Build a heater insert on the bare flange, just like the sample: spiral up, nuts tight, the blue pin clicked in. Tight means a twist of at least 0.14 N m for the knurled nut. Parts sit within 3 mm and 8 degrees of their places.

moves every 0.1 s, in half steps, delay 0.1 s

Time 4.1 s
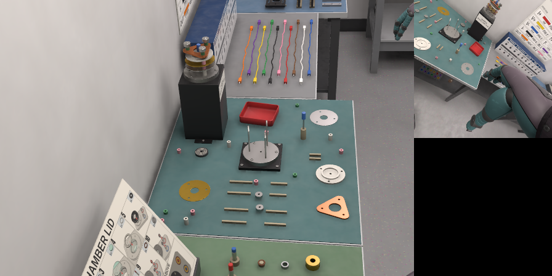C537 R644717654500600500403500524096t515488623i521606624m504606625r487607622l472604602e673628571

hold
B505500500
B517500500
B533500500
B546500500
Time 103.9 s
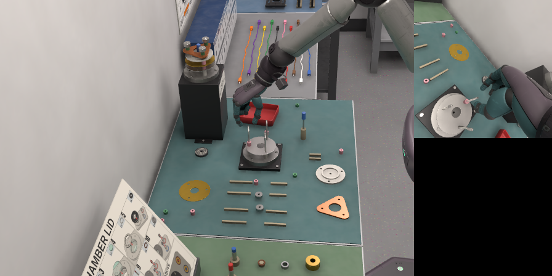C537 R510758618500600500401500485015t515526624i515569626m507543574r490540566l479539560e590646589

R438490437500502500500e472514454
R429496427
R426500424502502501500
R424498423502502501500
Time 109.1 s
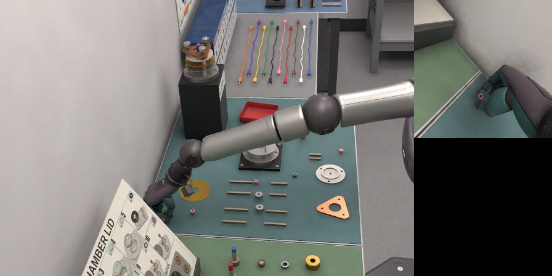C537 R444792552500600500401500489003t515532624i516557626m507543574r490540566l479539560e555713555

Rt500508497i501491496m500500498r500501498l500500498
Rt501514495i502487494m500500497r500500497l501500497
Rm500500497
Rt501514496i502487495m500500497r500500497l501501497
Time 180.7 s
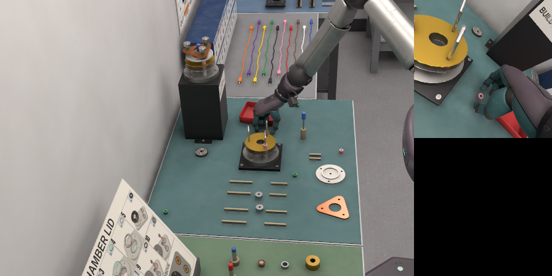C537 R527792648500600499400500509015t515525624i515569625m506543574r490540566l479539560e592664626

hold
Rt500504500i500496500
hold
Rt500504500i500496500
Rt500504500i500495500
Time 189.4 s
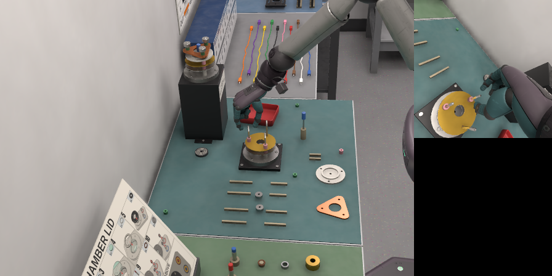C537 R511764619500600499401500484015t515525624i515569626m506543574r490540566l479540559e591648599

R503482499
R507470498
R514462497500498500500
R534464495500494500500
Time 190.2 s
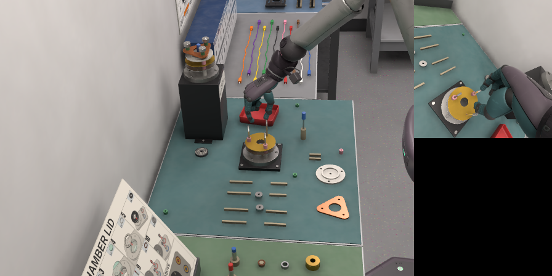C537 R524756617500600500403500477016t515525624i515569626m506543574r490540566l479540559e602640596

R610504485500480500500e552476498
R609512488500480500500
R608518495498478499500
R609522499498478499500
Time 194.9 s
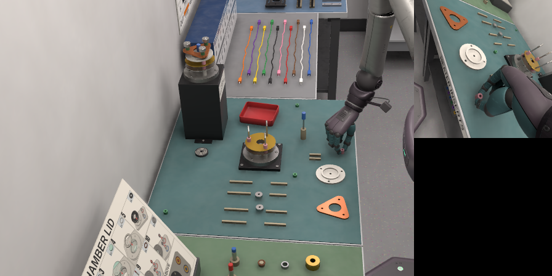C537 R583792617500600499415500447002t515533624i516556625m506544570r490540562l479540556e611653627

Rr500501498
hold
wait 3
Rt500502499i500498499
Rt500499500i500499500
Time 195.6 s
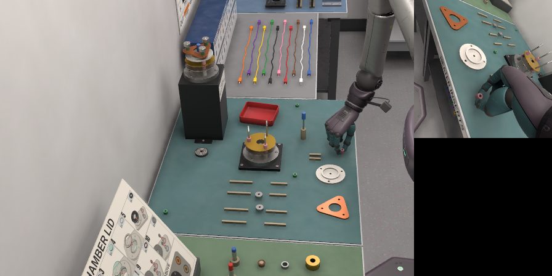C537 R583792617500600499415500447002t515532624i516556625m507543568r490541560l478541554e611653627

Rt500498500i500502500
Rt500496500i499504500
Rt500493500i499510500m500500502r500500502l500500501
Rt500495500l500499503
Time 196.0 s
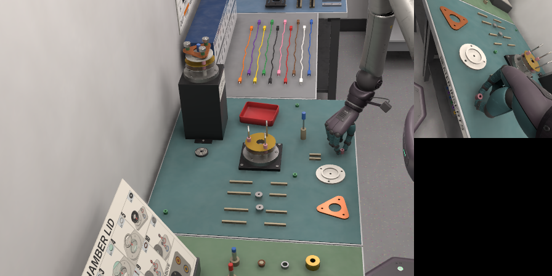C537 R583792617500600499415500447009t515528624i515561625m507543568r490541560l478541555e611653627

Rt500499500m500501503r500501503l500499504
Ri500502500m500500502r500500502l501499503
Rm500500502r500500502l500500502
R505498498m500500502r500500502
Rm500500502r500500502l500500501
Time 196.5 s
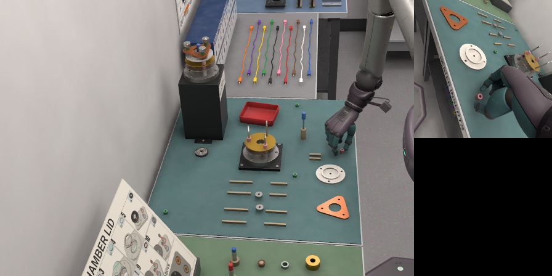C537 R583792617500600499415500447013t515527624i515567626m507544572r490541564l478539559e611653627

hold
Rm499500502r500499501
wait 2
Rt500505500i500495500
hold
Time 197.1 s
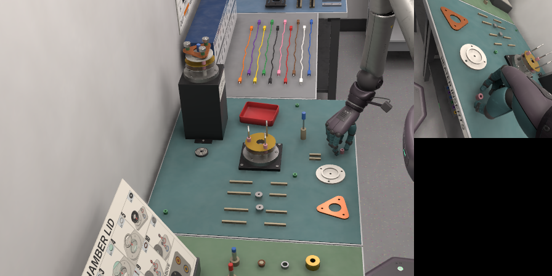C537 R583792616500600499415500447013t515527624i515567626m506544574r490540566l478539559e611653627

Ri500494500
Rt500504500i500494500
Rt500504500i500494500
Rt500504500i501494500
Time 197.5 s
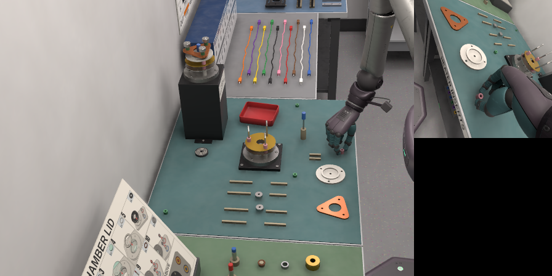C537 R583792616500600499415500447004t515533624i516559626m506544575r490540566l478539559e611653627

Rt500501500i500497499
Rt501505498i501493497m500500498r500500499l501500499
Rt501510497i502489496m501500497r500500497l501500497
hold
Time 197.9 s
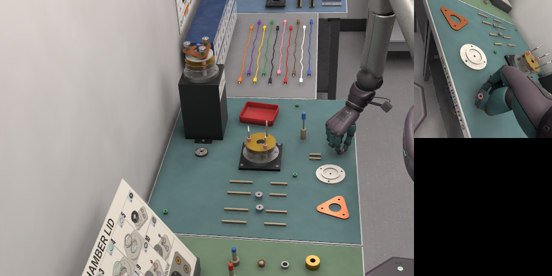C537 R583792616500600499415500447002t515533624i516557625m506544574r490540565l479539559e611653627

Rt501511497m500500497r500500497
Rt502511497m500500497r500500497l500500498
Rm500500497l500500498
Rm500500497r500500497l500501498
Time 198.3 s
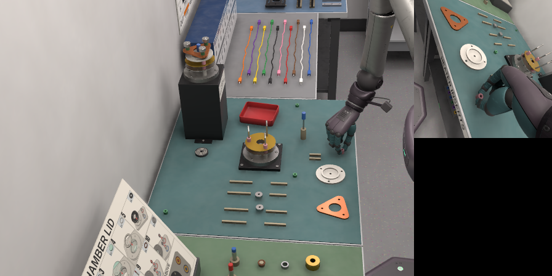C537 R583792616500600499415500447001t514534624i516556626m506544570r490540562l479539556e611653627

Rm500500497r500501497l500501498
hold
R503496499t503510497m500500497r500501497l500501498
R503490499
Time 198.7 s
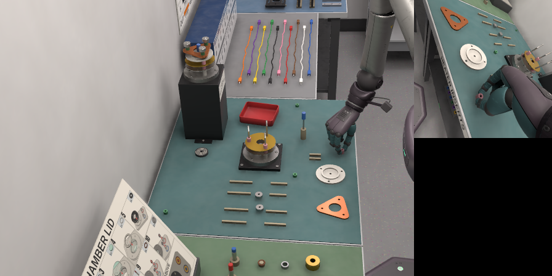C537 R583792616500600499415500447001t514534624i516556626m506544566r490541558l479541553e611653627

R501478498
R496464499m500501498r500501499l500501499
R488448498500502500500
R477434498500506500500
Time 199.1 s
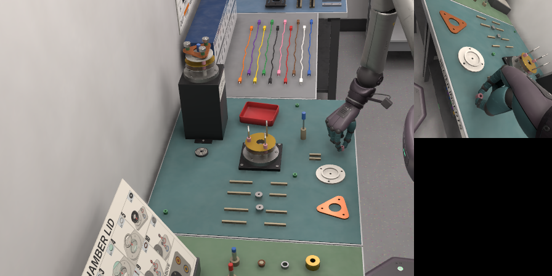C537 R583786616500600499415500448001t515534624i516557626m506545564r490542557l478542551e612648622

R467424498500510500500m500500499r500501499
R456416499500512500500
R447416500500514500500
R440420501500518500500
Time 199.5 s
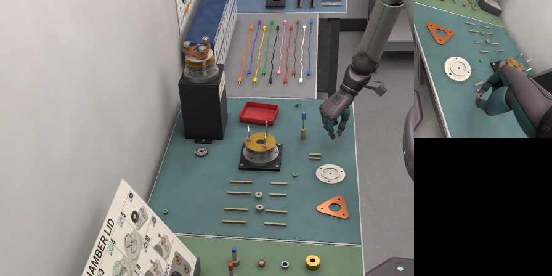C537 R575772616500600499411500453001t515534624i516557626m507545563r490543556l478542551e616639608

R430430504500524500500
R423442508500528500500
R413452511499530502500
R408456513499532502500
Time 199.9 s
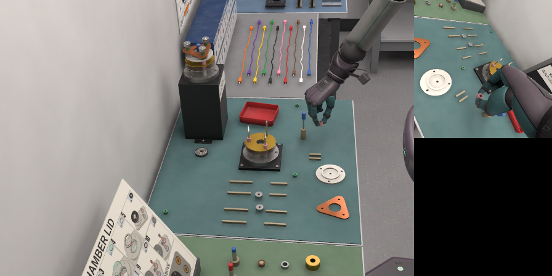C537 R562761617501600499405500468001t515534624i516557626m507545563r490543556l478542551e619634598

R405462514499528502500
R405470516502524501500
R403482520502516501500
R403490522
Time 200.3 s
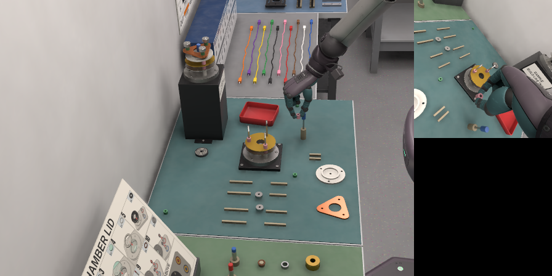C537 R544756620500600499402500483001t515534624i516556626m507545563r490543556l478542551e614635596

R407498521
R418504519e445526512
R438508513
R459512508
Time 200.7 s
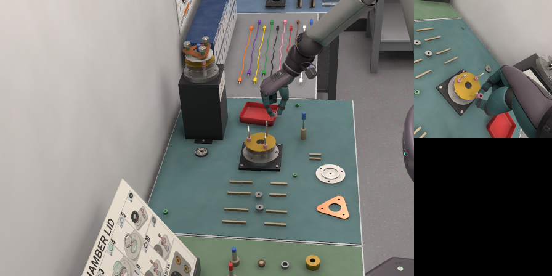C537 R529756624501600500401500484001t515534624i516557626m507545563r490543556l478542551e605640598

R477510504
R489506502
R496504501
hold
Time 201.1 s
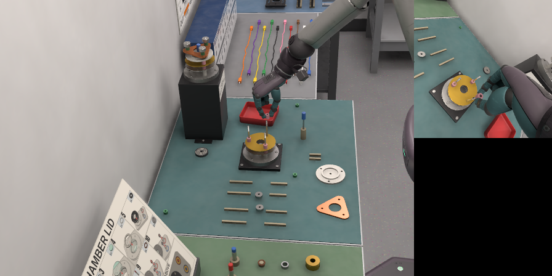C537 R526758624500600500401500484001t515534624i516557626m507545563r490543556l478542551e602641599

hold
R502498501t503510497i501491497
hold
hold
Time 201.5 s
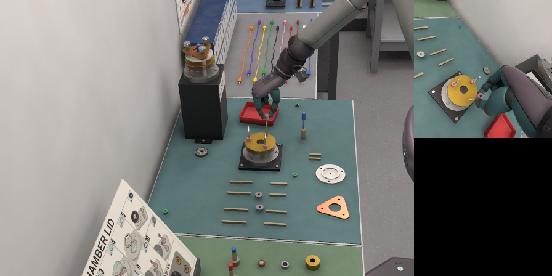C537 R525758624500600500401500484001t516534624i516557626m507545563r490543556l478542551e602642600

R501500503
R501504504
R501506504
R501508503
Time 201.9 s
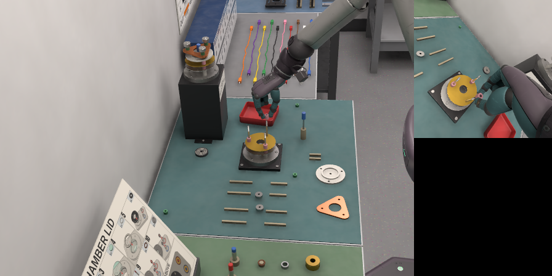C537 R525759625500600500401500484001t516534624i516557626m507545563r490543556l478542551e601642600

R502508501
hold
R503504499
R503504499
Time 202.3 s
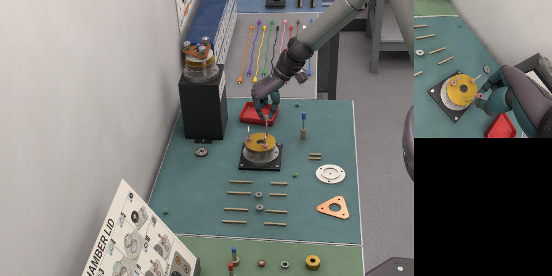C537 R525760625500600500401500484001t516534624i516557626m507545563r490543556l478542551e601643601

R503504499
R502504501
R502504501
hold
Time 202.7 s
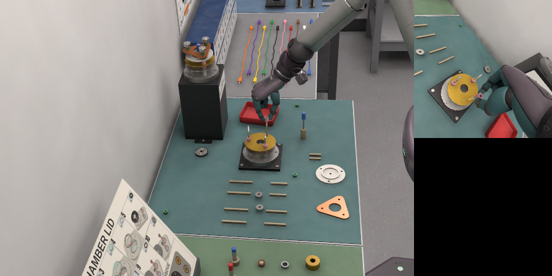C537 R525761625500600500401500484001t516534624i516557626m507545563r490543556l478542551e600643602

R503504499
R503504499
R503506499
R502508501
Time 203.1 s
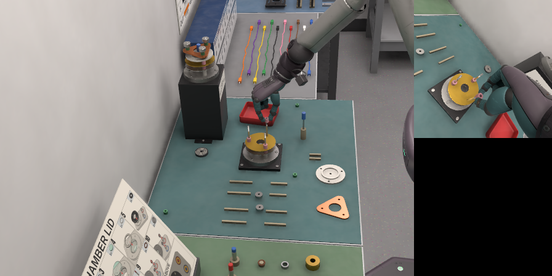C537 R525762625500600500401500484001t516534624i516557626m507545563r490543556l478542551e600643602

R502508501
R502508501
R502506501
R503508499
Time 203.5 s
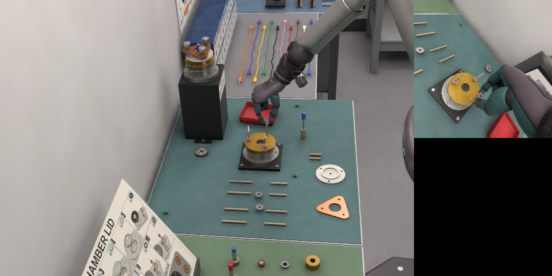C537 R525764625500600500401500484001t516534624i516557626m507545563r490543556l478542551e600644603

R503506499
hold
hold
hold
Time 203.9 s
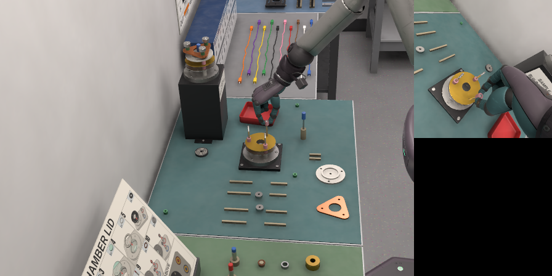C537 R525765625500600500401500484001t516534624i516557626m507545563r490543556l478542551e599645604

Rt500505499i501495499
Rt500499500i500499500
Rt500498500i500502500
Rt500496500i499504500
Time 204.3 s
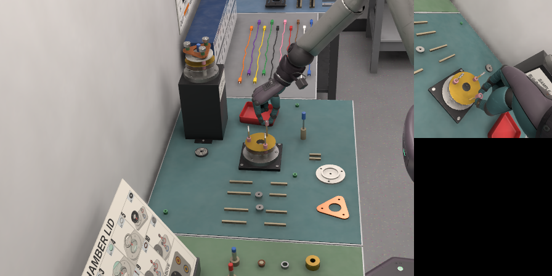C537 R525765625500600500401500484004t516532624i516558626m507545563r490543556l478542551e599645604

Rt500492500i499511499m500500502r500499502l500499501
Rm500497504r500497503l501498505
Rt500497500i500506500m500500505r500498506l500499503
Ri500501500m500498505r500499504l501498505
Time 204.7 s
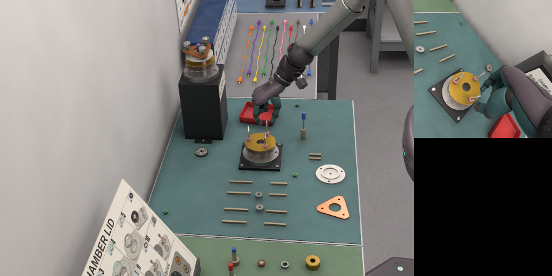C537 R525765625500600500401500484015t516525624i515568625m507543567r490540559l479540555e599645604

R502496501t499500500i500501500m500500507r500500503l500499504
R502494501r500500502
R500492500m500501504r500500502
R501494498i500499500r500500502l500500501
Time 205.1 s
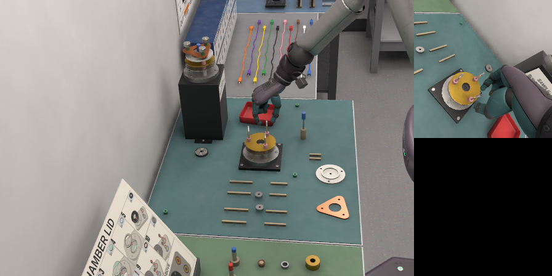C537 R525764625500600500401500484015t515526624i515569625m507543573r490540563l478539558e599644603

Ri500499500r500500502
Rr500500502
Rl501500501
hold
R502496501
R502488501
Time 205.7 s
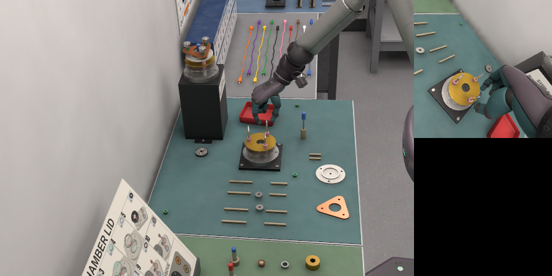C537 R525764625500600500401500484015t515526624i515568625m507543574r490540566l479539560e600644603

R503476499500502500500t500498500i500501500
R506464496500504500500
R512464490500508500500t500496500i500503500
R521470482500516500500i500503500
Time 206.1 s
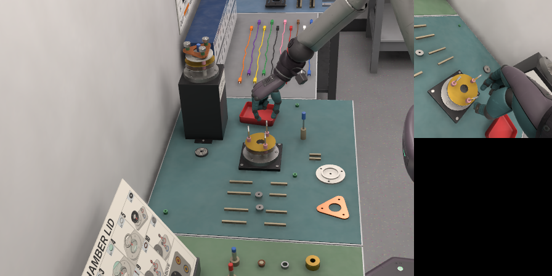C537 R526759624500600500401500486018t515523624i515570625m507544574r490540566l479539560e602641600

R530482475500524500500t501495500i500506500
R540490468500532500500
R543498463500536500500t500494500i499506500
R546500461500538500500i500504500
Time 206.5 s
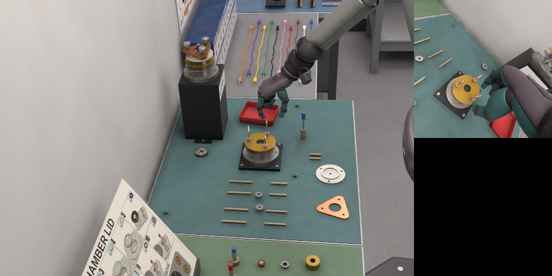C537 R531756619500600500400500504026t515518624i515576625m507544574r490540566l479539560e609637594

R543502464500538500500t500493500i500506500e535482479
R541502468500534500500e529484474
R539502469500530500500t500497500i500502500e516486457
R538504471501528498500t500496500i500504500
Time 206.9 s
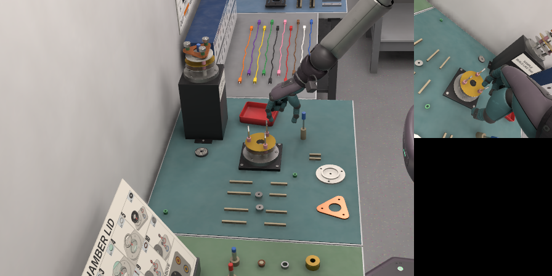C537 R538757613499600500403499525035t515512624i515581625m507544574r490540566l479539560e614634589

R536504471501528498500
R534504470500528500500t500494500i500506500
R534502470500530500500t500495500i500505500
R536504471500530500500t500499500i500501500
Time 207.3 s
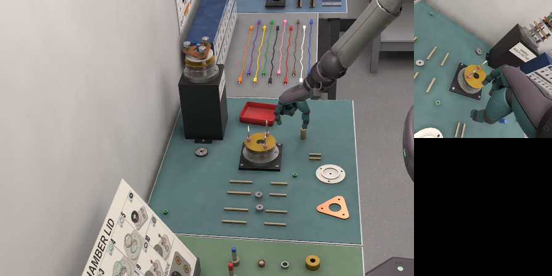C537 R545758608500600500409500541043t515507625i515587626m507544574r490540566l479539560e613633574

R544512467500528500500t500494500i500506500
R555524460500526500500t500497500i500502500
R564536458500522500500t500489500i500511500
R571548456500520500500t500494500i500506500e473544375
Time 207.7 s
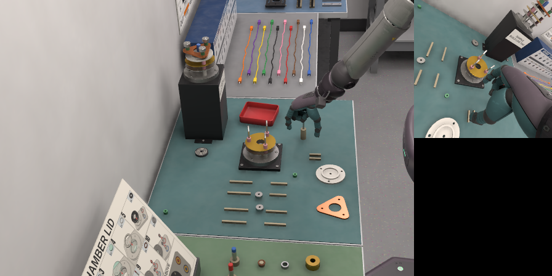C537 R553761601500600499417500556052t515501625i515593626m507544574r490540566l479539560e611635556

R576558455502516501500t500489499i500511499e463564363
R576564455502514501500t500494499i500504499e460584353
R565564462500512500500t500492498i500507498e458600359
R550566474500510500500t500496499e455614373
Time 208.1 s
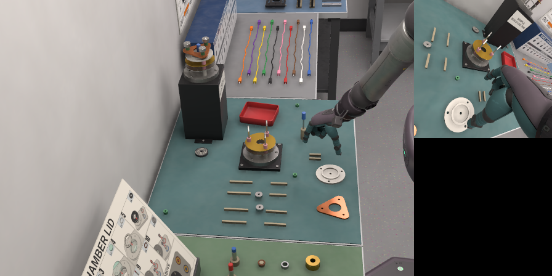C537 R566772593500600500423499563067t515491624i515602625m507544574r490540566l479539560e605649531

R533564484e455616396
R517558494e457612420
R510546497e467590445
R504530499e479564465
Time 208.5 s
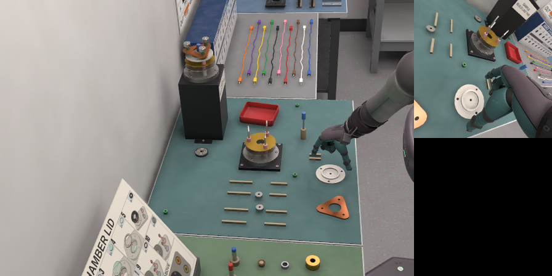C537 R570783591500600500424499565071t515488623i515605624m507544574r490540566l479539560e597668515

R504516501e490536479
Re497516490
hold
hold
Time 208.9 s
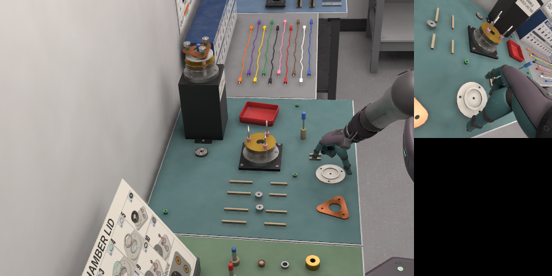C537 R570785591500600500424500565071t515488623i515605624m507544574r490540566l479539560e596673512

hold
hold
R501500503
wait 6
Ri501500500m499500501
Ri503500501m499501514
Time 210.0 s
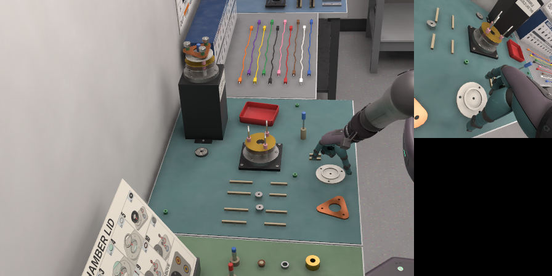C537 R570785591500600500424500565071t515488623i515605624m506544574r490540566l479539560e595673512

Ri506501501m498513535
Ri507500501m499544547
Ri506500500m501554535
Ri503500500m502548515
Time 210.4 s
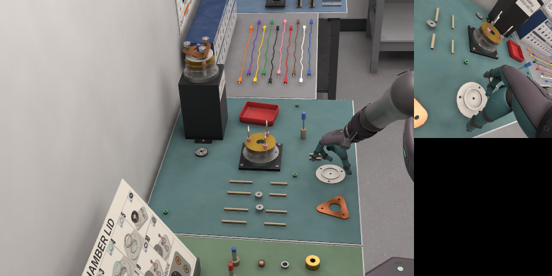C537 R570785591500600500424500565089t515488623i523605624m505580623r490540566l479539560e595673512

Rm502525502
Rm500511500
Rm500504500
R501502503
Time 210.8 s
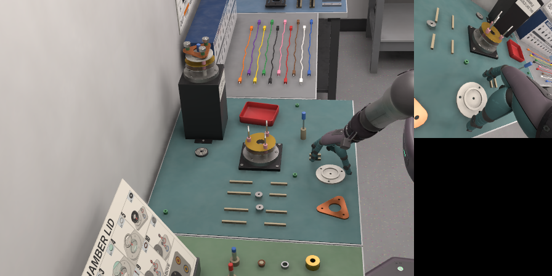C537 R570785591500600500424500565096t515488623i524606624m506606625r490540566l479539560e595673512

R501506503e499518491
R501512503e496532482
R501518503e496544477
R500522500e494550476
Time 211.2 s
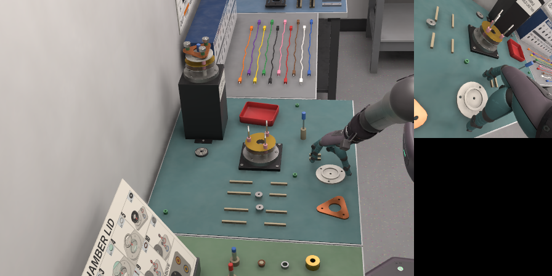C537 R570787591500600500424500565096t515488623i524606624m506606625r490540566l479539560e595678510

R502524501e494552476
R502522501e497548480
R501516503e501542481
R501510503e503528486
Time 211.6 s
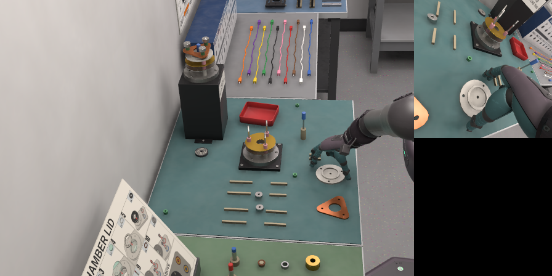C537 R570791591500600500424500565096t515488623i524606624m506606625r490540566l479539560e594687506

Re503514492
hold
hold
hold
R502500501e505508493
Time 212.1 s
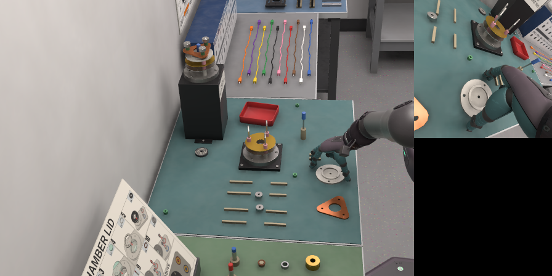C537 R570791591500600500424500565096t515488623i524606624m506606625r490540566l479539560e594688505

R502502501e506516489
R502504501e509522486
Re509524486
R501504503e509524486
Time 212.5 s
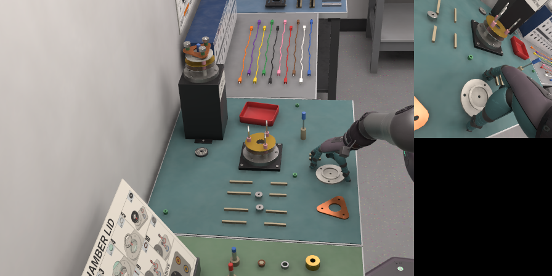C537 R570792591500600500424500565096t515488623i524606624m506606625r490540566l479539560e595692503

Re509524486
R502504501e509526486
R502500501e499496502
hold
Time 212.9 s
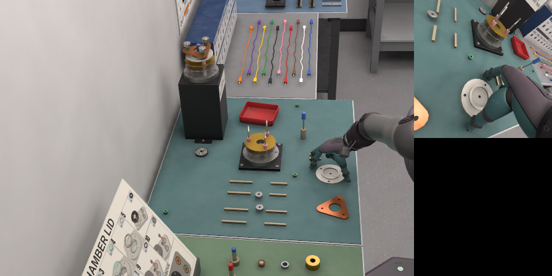C537 R570792591500600500424499565096t515488623i524606624m506607625r490540566l479539560e596695501

hold
hold
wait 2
Rt500505501i500492501m500494500
Rt500511501i500484501m500488500
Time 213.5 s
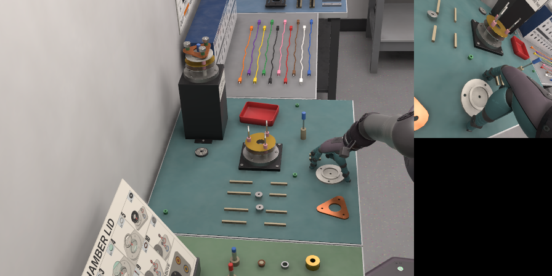C537 R570792591500600500424500565096t515488623i524606624m506606625r490540566l479539560e596694502

Rt500514501m500488500
Rt500513500i500488500m500488500
Rt500499500i500501500m500488500
Rt500506501i500495501m500499500
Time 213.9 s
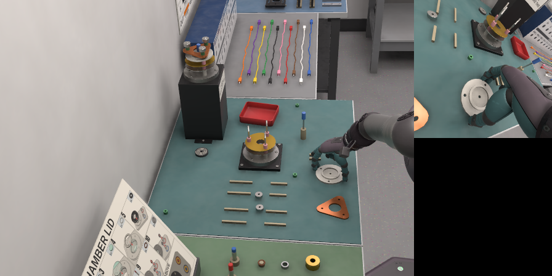C537 R570792591500600500424499565081t515498624i524594625m506594625r490540566l479539560e596693502

R502500501t500510501i499493501r500501498l500500498
Rt500513501
Ri499495500m500499500r500500497l500500497
Rt501510501r500500498
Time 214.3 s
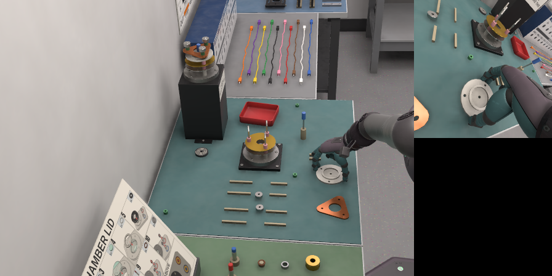C537 R570792591500600500424500565081t515498624i524593625m506594625r490541564l479539558e596693502

Ri500494500m500498500
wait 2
R501498503e504506495
R499496502e509510493
R501494503e512512490
